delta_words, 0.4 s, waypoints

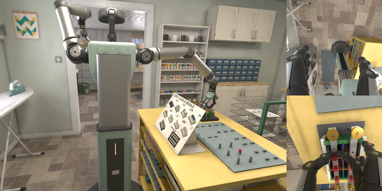R 608 489 1449, 0 100 3, -98 0 -22, 5, tips 0 -12 144, 23 78 145, 0 11 145, -23 78 145. L -540 -3 1588, 0 100 0, 97 0 23, 126, tips 0 76 145, 23 -74 147, 0 -74 147, -23 -74 147. Base. Camera 1432, 1 26 96, 100 -3 0

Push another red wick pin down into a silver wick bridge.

R left 1 down 1 away 2 tipaway 0 open 1t500499500i500500500m500501500r500500500 L left 1 away 1 tipaway 0 B500500500
